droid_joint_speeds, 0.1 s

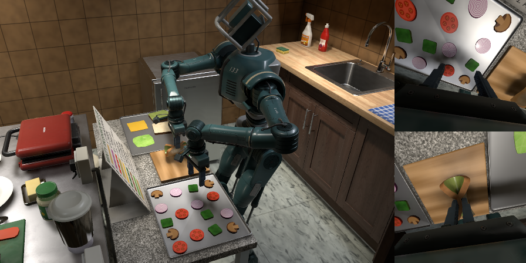R joints 86 -4 -95 83 -94 85 82, 389 109 89, 0 0 -100, 9 -100 0, 11. L joints 86 82 -93 118 -93 84 -126, 365 370 106, 0 0 -100, 30 -96 0, 70. Torso joints 455. Base. Camera 601 1332 915, -21 -83 -52, -97 24 0

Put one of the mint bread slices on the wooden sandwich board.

[-0.06, -0.22, -0.04, -0.27, -0.03, -0.04, -0.04, 0.91, 0.00, 0.00, 0.00, -0.01, 0.00, 0.00, -0.01, 0.36, 0.000, 0.000, 0.000, 0.00]
